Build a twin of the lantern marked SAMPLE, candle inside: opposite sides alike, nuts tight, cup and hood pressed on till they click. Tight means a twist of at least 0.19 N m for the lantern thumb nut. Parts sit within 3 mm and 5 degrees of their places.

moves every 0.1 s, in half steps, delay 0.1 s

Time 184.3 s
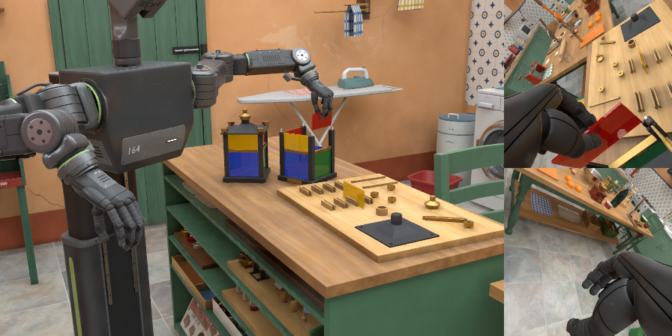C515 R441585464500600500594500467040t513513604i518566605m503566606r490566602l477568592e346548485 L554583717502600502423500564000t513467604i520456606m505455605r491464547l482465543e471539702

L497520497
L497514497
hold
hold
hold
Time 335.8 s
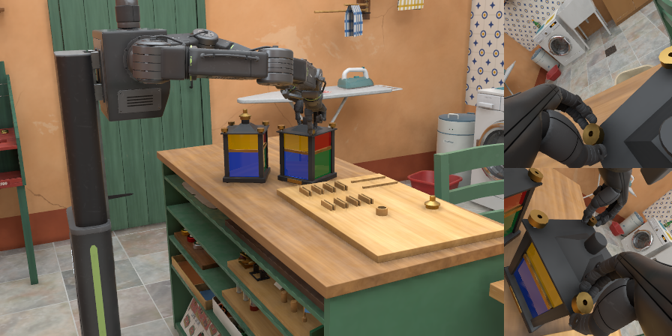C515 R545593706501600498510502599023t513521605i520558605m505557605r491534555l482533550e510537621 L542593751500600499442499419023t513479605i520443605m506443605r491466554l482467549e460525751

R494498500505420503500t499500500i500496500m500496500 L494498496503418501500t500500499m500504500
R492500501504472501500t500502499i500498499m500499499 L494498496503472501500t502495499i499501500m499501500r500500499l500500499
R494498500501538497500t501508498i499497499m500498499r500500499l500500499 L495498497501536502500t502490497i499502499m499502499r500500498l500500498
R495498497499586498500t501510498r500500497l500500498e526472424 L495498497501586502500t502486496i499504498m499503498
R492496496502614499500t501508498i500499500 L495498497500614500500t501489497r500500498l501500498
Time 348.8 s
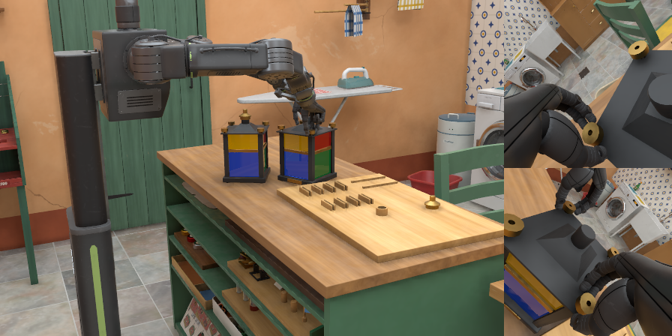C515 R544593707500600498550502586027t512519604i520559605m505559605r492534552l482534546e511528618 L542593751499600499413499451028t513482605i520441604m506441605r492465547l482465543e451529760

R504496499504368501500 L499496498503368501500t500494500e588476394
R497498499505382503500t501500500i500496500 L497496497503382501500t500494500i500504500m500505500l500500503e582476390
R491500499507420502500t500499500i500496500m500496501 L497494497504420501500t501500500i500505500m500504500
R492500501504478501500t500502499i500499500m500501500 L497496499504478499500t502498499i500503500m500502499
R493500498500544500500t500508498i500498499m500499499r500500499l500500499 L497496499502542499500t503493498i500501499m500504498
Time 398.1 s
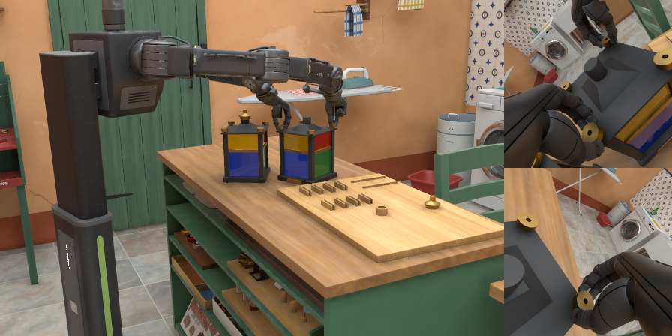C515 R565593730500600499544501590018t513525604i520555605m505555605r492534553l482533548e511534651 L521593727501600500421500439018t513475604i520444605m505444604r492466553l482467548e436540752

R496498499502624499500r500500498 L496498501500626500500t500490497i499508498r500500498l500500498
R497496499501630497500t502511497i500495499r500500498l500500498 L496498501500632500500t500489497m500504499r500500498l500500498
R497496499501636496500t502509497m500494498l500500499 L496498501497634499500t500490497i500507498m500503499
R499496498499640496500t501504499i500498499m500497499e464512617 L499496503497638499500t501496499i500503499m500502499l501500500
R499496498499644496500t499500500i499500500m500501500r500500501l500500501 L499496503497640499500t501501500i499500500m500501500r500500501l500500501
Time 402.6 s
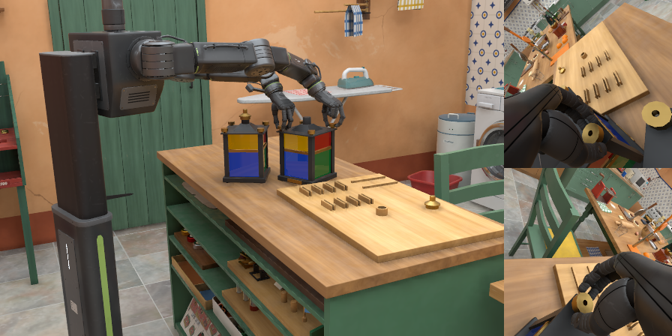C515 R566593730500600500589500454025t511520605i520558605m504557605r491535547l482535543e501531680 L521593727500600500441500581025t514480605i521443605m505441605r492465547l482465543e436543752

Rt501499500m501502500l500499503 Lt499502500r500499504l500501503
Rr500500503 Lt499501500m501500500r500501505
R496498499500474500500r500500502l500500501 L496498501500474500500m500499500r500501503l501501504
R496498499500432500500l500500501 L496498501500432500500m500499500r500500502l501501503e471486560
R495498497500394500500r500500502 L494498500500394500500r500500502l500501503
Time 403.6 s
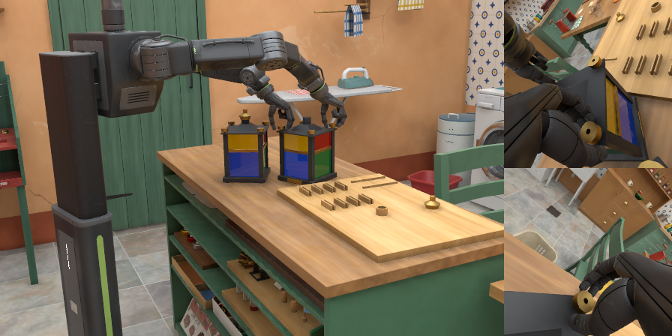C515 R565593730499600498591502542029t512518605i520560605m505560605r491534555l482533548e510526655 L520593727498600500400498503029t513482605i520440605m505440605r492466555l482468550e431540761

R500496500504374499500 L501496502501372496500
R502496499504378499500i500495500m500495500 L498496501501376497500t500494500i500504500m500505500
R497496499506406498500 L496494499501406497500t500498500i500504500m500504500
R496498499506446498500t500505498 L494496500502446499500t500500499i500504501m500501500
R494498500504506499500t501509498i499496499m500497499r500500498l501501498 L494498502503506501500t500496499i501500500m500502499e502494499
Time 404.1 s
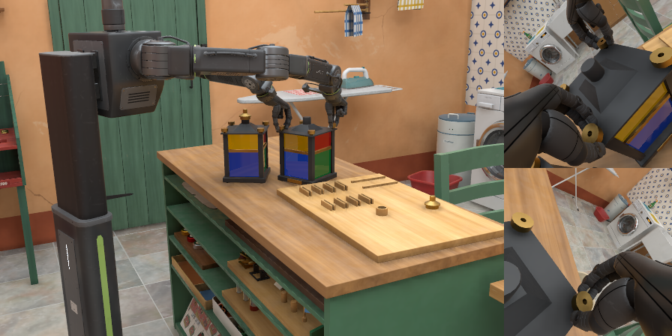C515 R565593730500600499533501594020t512522605i520555606m505555605r491534555l482532550e510535654 L521593727501600499428500431020t513477605i520445605m505444606r492466556l482468550e437541748

R494496500500560500500t501512497i499494498m500496498 L494500502501558502500t501491498i500501499m500505498r500500499l501499499e484494541
R492496501500598500500t501511497r500500497 L494498502501596502500t501489497i499502498m500506497r500500497l501500498
R492496502502616499500t502512497i499493498m499495498l501500498 L494498502500616500500l501500498
R494496502501624497500t503511497r500500498 L494498502500624500500t499490497i499503499m500506497l501500498
R496496501501628497500r500500498l500500498 L494496502497630499500t498489497i500504499r500500498l501500498
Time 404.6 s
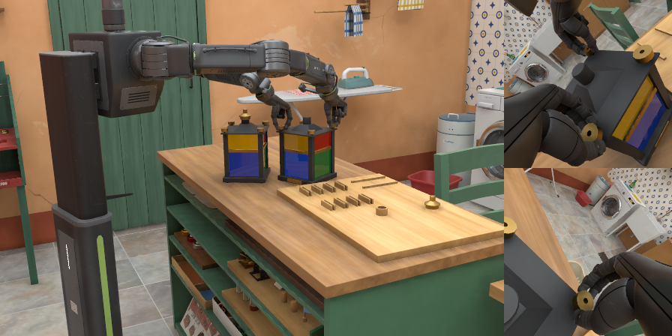C515 R565593730499600499573502569017t511525604i520555605m505555605r492534552l483533547e511527653 L521593727499600500404499470017t515475604i519445605m505445605r492466553l483467548e432540759

R496496501501634496500m500494498r500500498l500500498 L497496503497634499500m500507498r500500498l500500498
R498496501501638496500t502506499i499496499m500497499r500500499l500500499 L497496503497636497500t499494499i500502500m500504499r500500499l500500499
R498494501499640496500t500501500i500499500m500501500r500500501l500500501 L499496504497638497500t501500500i499500500m500501500r500500501l500500501
R498494501499630496500t499500500i500501500m500502500 L499496503497630497500t501501500i499499500m500500499
R494496500497592499500t501500499i500503500m500503500 L498498501495594497500t499502500i499499500m500499500e539494425
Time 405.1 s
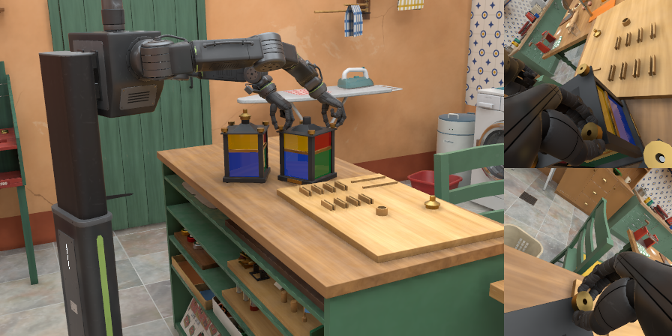C515 R566593730499600500598501483019t509522605i520554605m505554605r492533551l482533546e505528672 L521593727498600502419497559019t516475604i520444605m505444605r492466552l483467547e433544757

R494498500497542499500t502500499i500504500m500503500 L497498497495542497500t499502500i500499500m500498500
R493500498497474499500t503500499i500504500m500503500 L495498497497472499500t499503500i500499500m500497500
R492498496499418498500t502499500i500503500m500503500 L493496498499416498500
R492496494500382500500 L491496497499382498500t500502500
R492496494501366502500e541476386 L491498492497370497500m500499500r500500501l500500501e476486543
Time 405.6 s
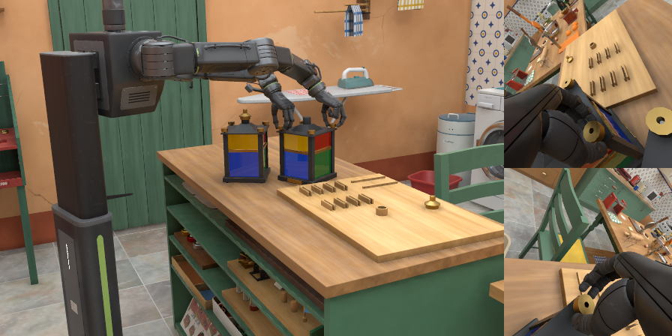C515 R566593730500600499596500472026t511520604i520559605m505558605r492533552l482533547e504529673 L521593728499600501426498567025t515479604i519441605m505441605r492466553l483467547e433543757

R493498498501362502500 L494496494497366497500t500501500e498494507
R494498500503364501500t500499500r500500502l500500501 L499496496497366497500i500500499e515502476
R496498499502366499500t501503500i500497500m501498500r500500504l500499503 L500496500499366496500t498497500i501500500m500503500r499500502l500500502
R497496499504370499500t501505500i500496500m501496500 L501496502501368496500t498496500i501499500m500505500
R501494497504374499500t501504500i500496500 L498496501501370497500t498496500i500498500
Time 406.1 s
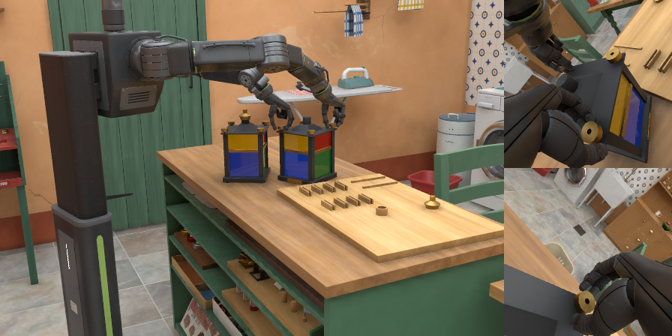C515 R565593730499600498580502560026t511520604i520559605m505559605r492533554l482533548e511527653 L521593727499600499402498483026t514479604i520441605m505441605r492466554l482467549e432541760

R500494500506396498500t501504500i500496500m500501500 L498496501501394497500t499496500i500499500m500505500e540498416
R498498501506432498500t501500500i500501500m499500500 L496496499502432499500t500498499i500501500m500500499
R496498501504486499500t500505499i499499500m499498500r500500499 L496498499502488499500t502493498i500504500m500502499r500500499l500500499
R496500499502544499500t500510498i499497499m500495499r500500497l501501498 L496498501503544501500t503489497i499506499m500504498r500500497l500500498
R494498500500588500500t500508498m500497499 L496498501501588502500l501500498
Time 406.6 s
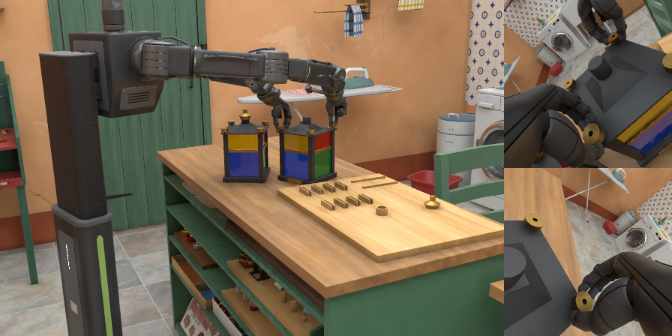C515 R565593730500600499531500595021t514522604i520556605m505557605r492533556l482532550e510536654 L521593727501600500430500428021t511477604i520441605m505445605r491466555l482467550e438540748

R494498500502612499500t500508498m500498499e503440503 L496498501500612500500t502489497i500504499m500505498l501500498e464500572
R496498501502622499500t501508498i500496499m500497499r500500498l500500498 L496498501498622501500r500500498l501499498
R498498501501628497500t502509498i500496499m500495499r500500498 L496498499497628499500t500490497r500500498
R497498499501632497500r500500498l500500498 L497498499497632499500r500500498l500500498
R497496499501636496500t502507498m500496499 L498498501497636499500t500493498i499503499m500504499l500500499
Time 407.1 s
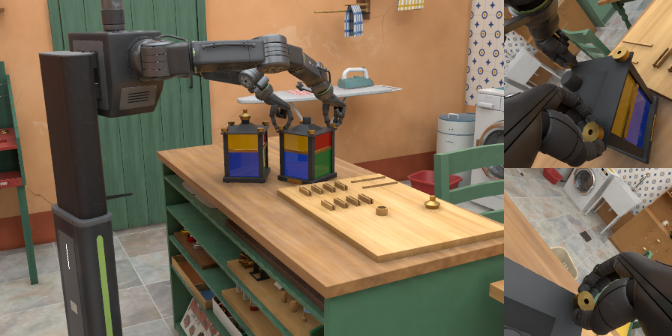C515 R565593730498600499590502544018t512525604i520554605m505556605r492533552l482533546e510525657 L521593727498600500400498501018t513474604i520443605m505445604r491466551l482466546e430541762

R497496499499638496500t500502500i500499500m500499500r500500501l500500501e458518625 L498496501497638497500t500498500i500501500m500502500r500500501l500500501
R499496498499638496500t499500500i500501500m500501500 L500498500497636497500t501501500i500499500m500500499
R496496499497606499500t499500500i500502500m500503500 L499498498494604496500t500502500i500499500m500499500e541502419
Rt501500499i500503500m500504500 L496498495t500502500i500499500m500498500
R491500499498494501500t502500499i500504500m500504500 L497496497499492496500t500502500i500498500m500498500e496486514
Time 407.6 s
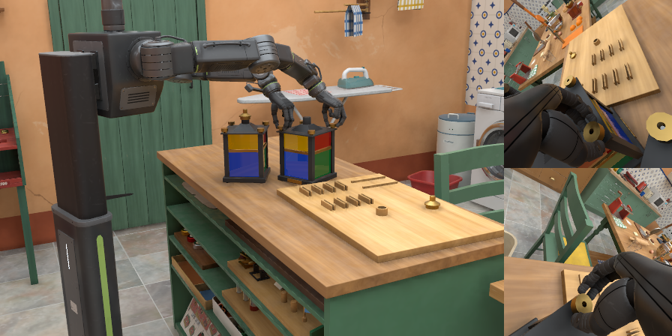C515 R566593730500600500593500464022t510520605i520555605m505556605r492533552l482533547e503529676 L521593728498600501432499573021t514476604i520442605m505444604r492466552l482467547e434544754

R492500496500432500500m500501500 L495496497502432499500i500499500
R492498494500390500500 L493498498502390499500i500501500e464476572
R490498495500370500500 L489500493499372498500t500501500m500499500e472488551
R491496497501364502500t500501500 L491498492497366497500t499502500i500500501r500500502l500500501e491498518
R492498496503366501500t500500501 L496496495496366495500t499503500m500498500l500501502
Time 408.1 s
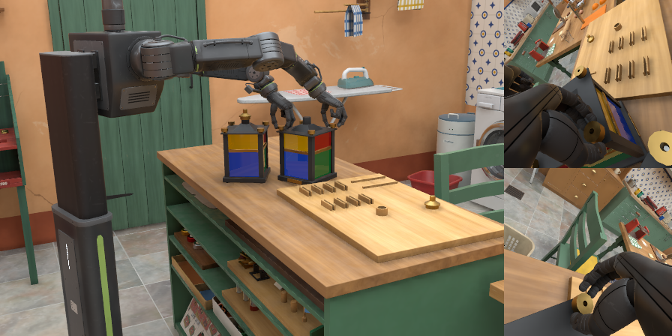C515 R566593730500600499600500502026t512520604i520559605m505559605r492533552l482533547e508525665 L521593728498600502409498542024t514478604i520442605m505442604r492466552l482467547e431540761

R495496497503368501500r500500503l500500503 L500496500498368494500t499500500m500500501r500500503l500501503
R497496499504372499500t500504500i500496500m500496500 L501496502501372496500t500496501i500506500m500503501
R500496500504374499500t500506500m500501501 L500496500501374497500
R500494500506384498500 L498496501501384497500t500495500i500506500m500505500e545500410
R497496499506416498500t500501500i500496500m500502500 L496496499502416499500t500498499i500502499m500501499
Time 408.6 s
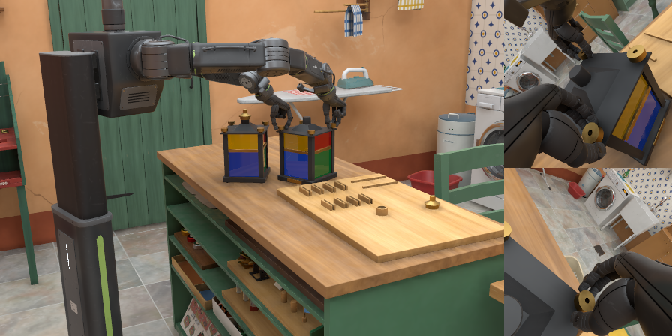C515 R565593730500600497553502585021t512523605i520556605m505558605r492533555l482533550e511533652 L521593727500600499415499448021t513478605i520445606m505443605r492466555l482468550e436541752

R496496501506462498500t500503499i499499500m500497499 L494496502502462499500t500493498i499503499m500502499r500500499l501500499
R494498502502524499500t501507498i499497499m500494499r500501499l501500499 L494498502503522501500t501489497i499504498m500504498r500500498l501500498
R494496502500574500500t501512496i499495498m500493498r500500497l501500498e505454488 L494498502500572500500t502488496i499505498m500505498r500500497
R492496502500604500500t501509498i499496499m500497499 L494498502500604500500t501489497l501500498
R492496502502618499500t502509498i499496499m500498499l500500498e499452517 L492498502500620500500t500489497i499506499m500505499r500500498l501500498
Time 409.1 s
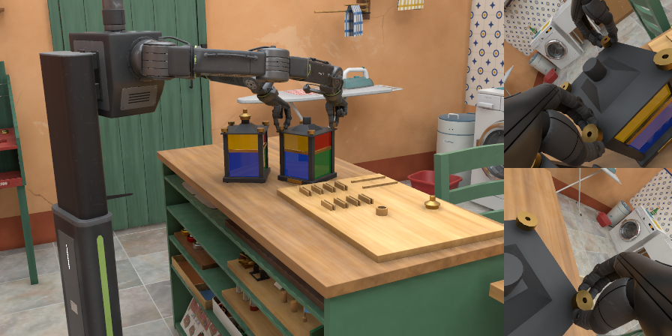C515 R565593729500600499545501590018t512525604i520556605m505555605r492534554l482533549e511533652 L521593727500600500421500439017t513476604i520447605m505445605r492466553l482467549e436541751

R494496502502624499500t503510497i499495499m500497499r500500498l500500498e492468540 L495498504500626500500r500500498
R496496501501630497500t504510497r500500498 L495496504497632499500r500500498l500500498
R498496501501636496500m500495498r500500498l500500498 L497496503497634499500
R498496501499638496500r500500498e464510617 L497496503497636497500t499490497m500506498r500500498l500500498
R498496501499640496500m499496499r500500498l500501498 L499498504497638497500
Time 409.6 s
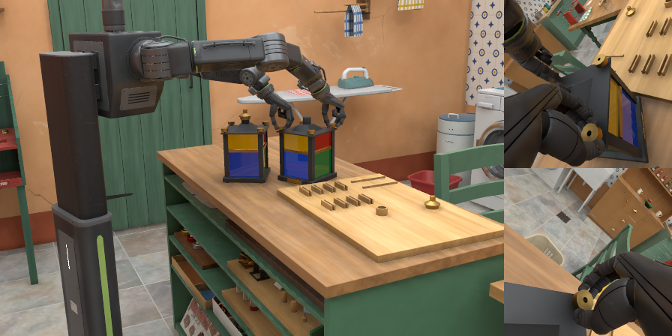C515 R565593729498600500599502516017t512525604i520555605m505555604r492533551l482533546e508526663 L521593727498600501405498530016t514475604i520446606m505444605r492467550l482467546e430543761

R496496501499620496500 L498498501497620497500
R494496502499580496500m500499500r500501498l500501498 L497498499495582497500t498491498r500499498l500499499e536492430
R494498500497540499500t504512497i500497499
Rt504513497l500501499
Rr499501499 Lt497489497m499504498r500499499l500499499
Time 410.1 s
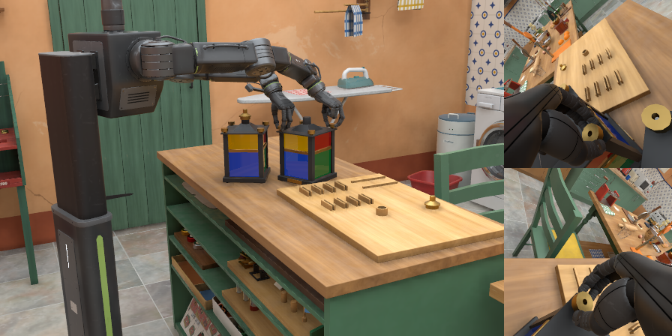C515 R565593730500600500589500454018t511524604i520554605m505554604r492534548l482535543e501531679 L521593727499600500441500580017t514476605i520447606m506445605r492466548l482466544e436543751

Rt505512497i499496499m500498499
Rt505511497r500501500 L496498501499500498500
hold
Lr499499500l500499500
Rr500501499
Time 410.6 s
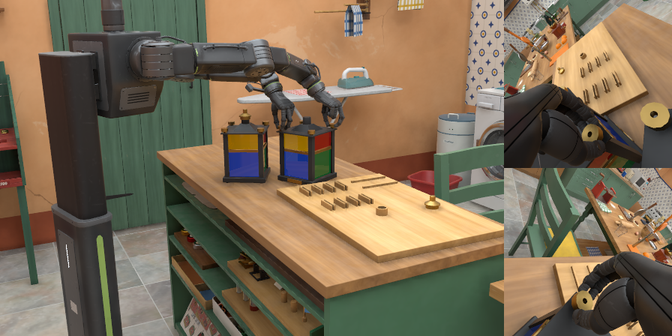C515 R565593730500600500589500454017t511525604i520555605m505555604r492535547l482535543e500531680 L521593727500600500441500581017t513476605i520447606m505445605r492465547l482466543e436543752

Rt504509498i500496499 Lt498491498i499504499m500504499
R497498499t501503500i500498500m500499500r499500500 L498498501t499497499i500502499m500501499r501500500
R499498498t500499500i500501500m500501500r500499501 Lt500501500i500499500m500499500r501501500l500501500
Rt500499500i500502500 Lt500501500i500499500m500499500
Rt501499500i500503500m500503500 Lt500502500i500498500m500498500
Rt501499499i500503500m500503500 Lt499502500i500498500m500497500
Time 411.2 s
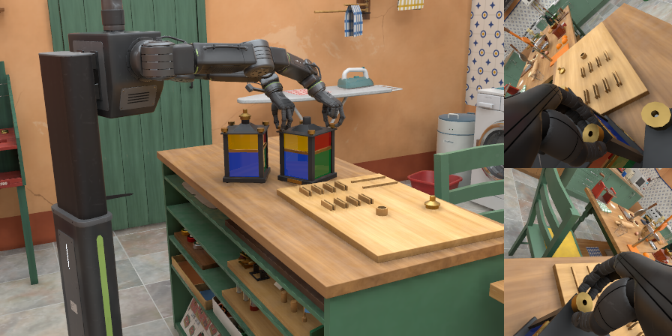C515 R566593730500600499589500454021t510522605i520556605m505555604r492535548l482535543e500531680 L521593727500600500441500581020t514478605i520445606m505444605r492465547l481466543e436543751

Rt501498499i500503500m500503500 L496498501t499504500i500495500m500495500r500500501l500500501
Ri500501500m500501500 Li500495500m500497501r500501503
Rt501499500 L496498499l501501504
Lr499500505l501501503
R495496497500496500500 L496498499500496500500r499500504
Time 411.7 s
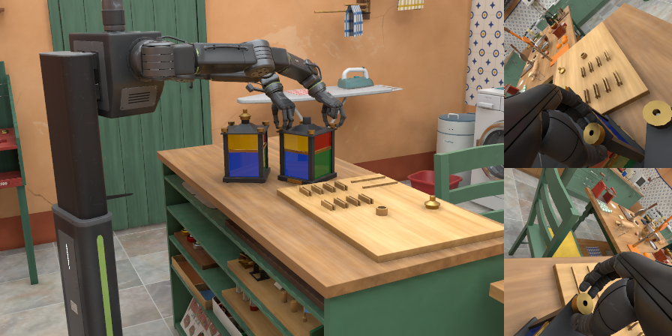C515 R566593730500600499589500454027t512519604i520559605m505558604r492535548l482535543e500531680 L522593727500600500441500581029t513482605i520440606m505440606r492466551l482467546e436543751

R496498499500462500500t500499500i500501500m500501500r500500503l500500502 L496498501502460499500l500501502
R495498497500420500500t501499500r500499503l500498504e544462414 L494498502502420499500r500500502l500501502e468482569
R495498497500386500500m500502501r499501504l501497504 L493498498500386500500r500500502
R492496496503372501500r500499504l501498504 L490500495497374499500l500500501e474466550
R491496497503368501500r500499504 L491498492495370497500l500500501e489486518
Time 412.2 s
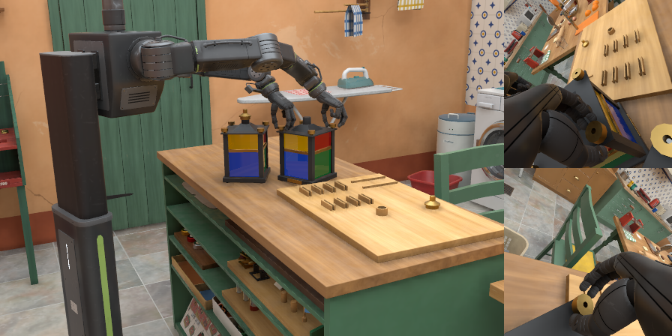C515 R566593730500600499600500503029t512518604i520560605m505560605r492535552l482533547e508525665 L521593728499600502409498541029t513482605i520439606m505440606r492466555l482468549e431539761

R492496496503368501500 L494498494496370495500e505516488
R496496499502370499500m500499500r500500502l500500502 L499496498499370496500t499498500i500502500m501502500l501500501e519524460
R497496499504372499500t500504500i500496500m500495500 L500496500499372496500t499494500i500506500m501506500
R500496500504374499500 L500496500501372497500
R502496499504386499500i500496500m500495500 L498494501501382497500t500494500i500506500m500506500e543498411
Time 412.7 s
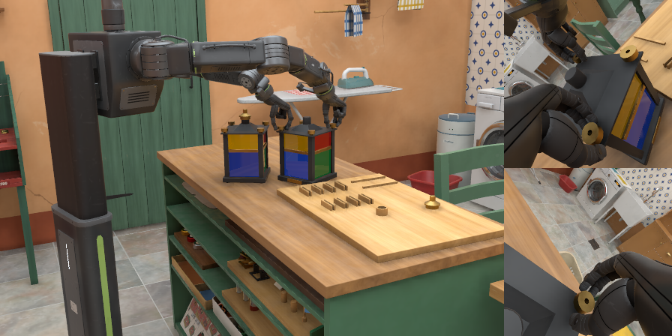C515 R565593730499600498566502575025t513520604i520558605m505557605r492534555l482533550e511527652 L521593727499600499407499463022t512478605i520443606m506443606r492466555l482468550e433541758

R499496498506418498500t500503500i500496500m500496500 L496496499502416499500t501497499i499502499m499502499
R496498499506464498500t500503500i500496500 L494496500502462499500t502492498i499503499m499503498r500500499l500499499
R494498500502524499500t500503500i500501500 L494498500502522499500t502488496i499504498m499505497r500500497l500500498
R494498500500572500500i500498499m500498499l500500499 L492498501500572500500t501492498i500502499m500504498
R492498501500604500500t501507498i499496498m500496498r500500498l500500498 L494498502500604500500t501492498i500503499m500505498l501500498
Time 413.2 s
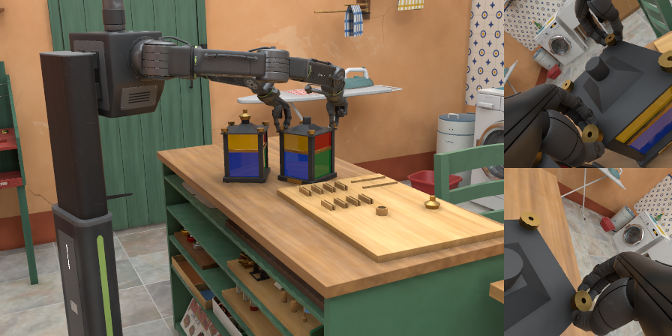C515 R566593729500600499545501590019t512523604i520556605m505553606r492534556l482533550e511533652 L521593727500600500421500439017t513476604i520447605m505445605r492466553l482467548e436541751

R492498501502618499500t502510497i499493498m500494497l501500498 L494498502500620500500t499491498i499504499m500506498r500500498l501499498e464498570
R494498502501624497500r500500497l501500498 L494498502500626500500t498490497i499505499r500500498
R496496501501630497500l501500498 L494498502498632501500t498489497r500500498l500500498
R496496501501634496500t503508498i499495499m500495498 L497498503497634499500t498490497l500500499
R496496501499638496500t501504499i500498499m500498499 L497496505497636497500t500496499i500502499m500503499
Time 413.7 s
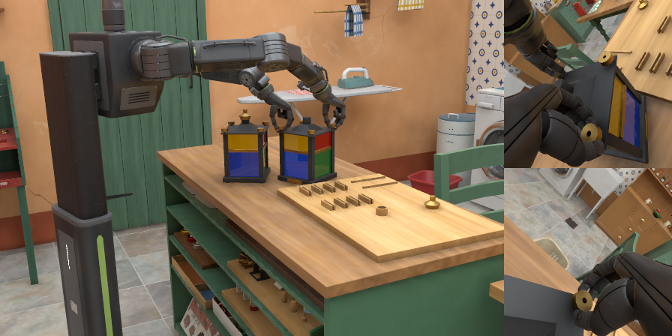C515 R566593729498600500594502534017t511524604i520554605m505553605r492534552l483533547e510526656 L521593727498600501401498512017t513475604i520446605m505445605r492466551l482467546e431541761

R497496503499640496500t500501500i500501500m500501500r500500501l500500501 L499496504497638497500t501501500i500500499m500501500r500500501l500500501
R496496501497620497500t500500499i500502500m500502500 L499496503495620497500t500502500i500499500m500499500
R494496502497580499500t501500500i500503501m500503501 L497498499495582497500t499502500i499499500m500499500
R494498500497522499500t502500499i500504500m500503500 L496498495495522497500t499503500i499500500m500498500e509494482
R493498498499456498500t502500500m500504500 L494498496499454498500t500504500i500499500m500497500
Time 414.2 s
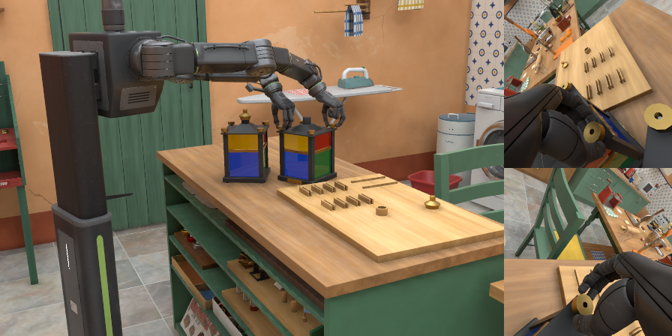C515 R566593730499600500590501457023t510520604i520556605m506555605r492534553l482533548e502531678 L522593728499600500438499579021t513477604i520443605m505444605r492466552l482467546e435544752

R492496496499406498500t502500500e549464402 L493498498500404500500t500503500i500498500
R492496494500376500500 L491498497499378498500e468480563
R490498495501364502500 L492498494497368497500m500499500e481492533
R492498496501364502500 L496498493496366495500
R496496499502366499500m500502500r500500501l500500501 L499496496498368494500i500501500
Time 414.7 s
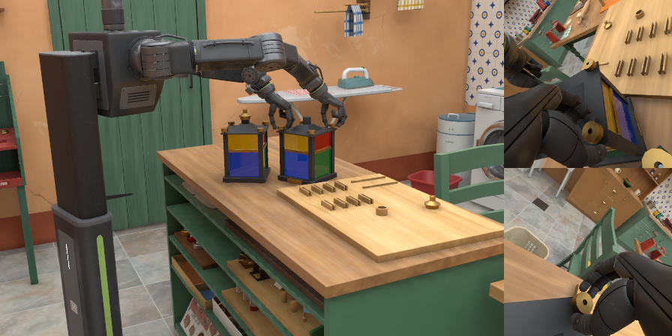C515 R565593730499600499595501532026t512519604i520559605m506558605r492534553l482533548e510526658 L521593727498600500401498514027t513481604i520441605m505441605r492466552l482467546e430541762

R497496499502370499500t501504501i500498501m500496501r500500502l500500502 L500496500499370496500t499496500i500504500m501505500r500500504l500500504
R500494500504374499500i500497501 L499496503501372497500i500504500
R499496498504376499500t500504500i500496500m500495500 L498496501501374497500t499496500i500504500m500505500e543498411
R498496501506402498500t500504500i500495500m500500499 L496496501502402499500t500496500i500504500m500501500
Rt500505499i500498500m500497499 L494496500502440499500t501497499i500501499m500502499
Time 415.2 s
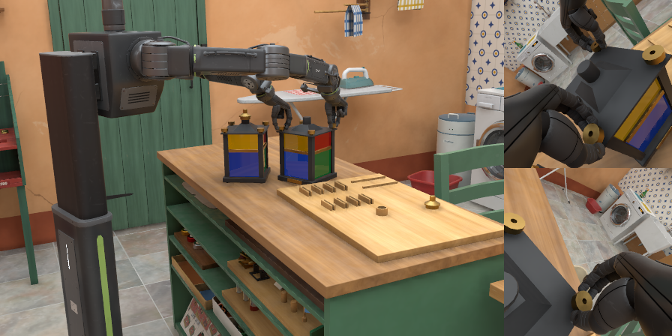C515 R566593730500600497544502590020t513522605i520556605m506555606r492534555l482533550e511533652 L521593727500600499420500439020t512478604i520445605m505445606r492466555l482467550e435541753

R494498502504500499500t501510497i499497499m500495498r500500498l500501498 L494498500502500499500t502492498i500502499m500503498r500500498l500500498
R494498500502556499500t501513496i499496498m499494498l501500498e508468485 L496500499500554500500t503488497i499504499m500506498
R494498500500594500500t501509498i499497499m500497499r500500497l501500498 L496498501500594500500r500500497l501500498
R494496500502614499500t501509498l500500498 L496498501500614500500i499506498l501499498e463494573
R494498502502622499500t502510497m500497499r500500498l500500498 L496498499500624500500t501489497i499506498r500500498
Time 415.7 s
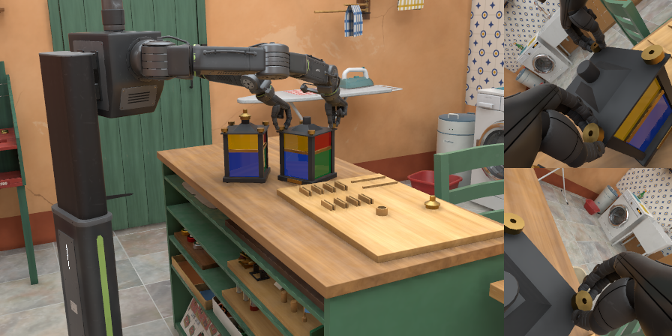C515 R565593730500600499559501581018t512524604i520555605m505554605r492534553l483533548e511532651 L521593727500600500412500453018t513476604i520445605m505446605r492466553l482467548e435541753

R496498501501628497500t503511497i500496499m500495498r500500498l500500498 L496498499498628501500r500500498l500500498
R496496501501634497500i500495499r500500498l500500498 L496498499497632499500r500500498l500500498
R496496501501638496500t502507498i500497499m500497499r500500499l500500499 L496498501497634499500t501494499i500504500m500504499r500500499l500500499
R498496501499640496500t500501500i499500500m500500501r500500501l500500501e454522632 L499498503497636497500t501499500i500501500m500501500r500500501l500500501
R498496501499634496500t500499500i499502500m500502500 L498498501497632497500t501501500i500500499m500500499
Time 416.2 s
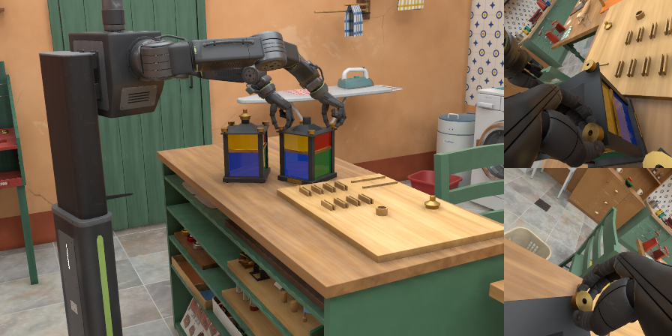C515 R565593730499600500600501504018t511523604i520554605m506554605r492533550l482533545e509525661 L521593727498600501409498541018t513475604i520444605m505445605r492467551l482466546e430542762

R494496502497598497500i500503500m500503500 L495498497495598497500t500502500i500499500m500499500
R492496502497548499500t502500500i500503500m500503500 L494498496495550497500t499503500i500499500m500498500e524492457
R491498499497480499500i500503500m500503500 L495498497497480499500t500503500i500499500m500497500
R492496496499422498500t501498499i500503500m500503500 L493498498502422499500t500503500i500498500m500497500
R492496494500384500500t500498500m500503500r500500501l500500501 L492498496502384499500t500502500i500499500m500497500r500500501
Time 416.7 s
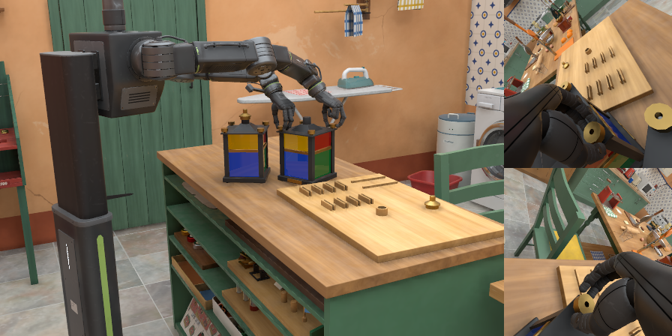C515 R566593730500600499596500470026t511520604i519559605m506558605r492533552l482533546e504528674 L522593728499600501427499568025t513479604i520441605m505442605r492467552l482466547e433543757

R492496494501368502500 L492498494499370498500l500500501e476488543
R492498496501364502500 L494498494497366497500r500500502e495496510
R496496499503366501500t501500500r500500501l500500501 L499496496496368495500t499501500l500500501
R496496499504368499500t501503500i500499500m500498500r500500503l500500503 L500496500498368494500t499498500i500502500m500503500r500500503l500501502
R500496500504372499500t501506500i500496500m500496500 L500496500501372496500t499496500i500505500m500505500
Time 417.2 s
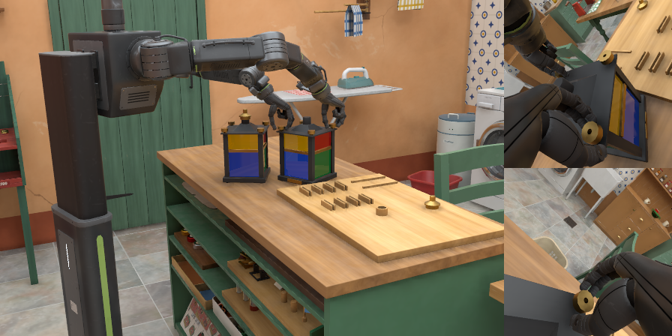C515 R565593730499600498582502558028t512519604i519560605m506560605r492533554l482533548e510526654 L521593727499600500401499485027t513480604i520441605m505441605r492467554l482466548e432541760

R501496497504374499500m500496500 L498496501501372497500i500505500m500505500
R502496499504390499500t501505500i500496500m500496500 L498496501501388497500t500496500i500505500m500505500e541498413
R498496501506426498500t500504500i500496500m500496500 L496496499502424499500t501498500i500501500m500501500
R496498501506476498500t500501500i500499500m499500500 L494498500502474499500t501493498i499502499m500503498r500499498l501500499
R494498500502534499500t500506498i500498499m500499499r500501499l500500499e502478487 L494498502503534501500t502489497i499504498m500505497r500500497l501500498
